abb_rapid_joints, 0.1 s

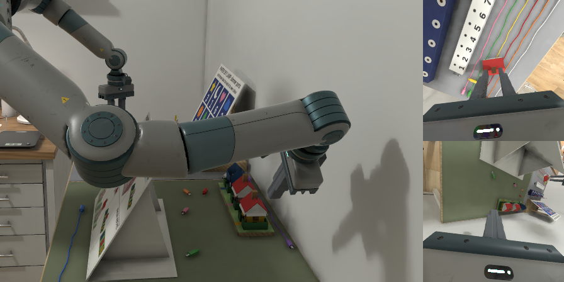R joints 53 38 -32 62 -90 98 -172, 690 -316 1022, -5 65 -76, -5 76 65, 0. L joints 50 90 -87 97 -95 52 -45, 366 662 876, 0 0 -100, -80 -60 0, 30. Torso joints 849. Base. Camera 393 -1230 1412, 17 94 -29, 99 -16 5
T_ROB_R: MoveAbsJ [52.6,38.1,-32.3,62.4,-89.7,97.7,-171.8], vmax, fine, tool0;
T_ROB_R: g_MoveTo 0.0;
T_ROB_L: MoveAbsJ [49.5,90.0,-87.4,96.7,-95.2,52.3,-44.9], vmax, fine, tool0;
T_ROB_L: g_MoveTo 29.8;
Set_torso [848.9];
Set_base [0.0,0.0,0.0];

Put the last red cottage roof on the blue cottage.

T_ROB_L: MoveAbsJ [49.2,89.5,-87.6,96.2,-95.2,51.8,-44.9], vmax, fine, tool0;
T_ROB_L: g_MoveTo 26.8;
Set_base [0.0,-0.1,0.0];
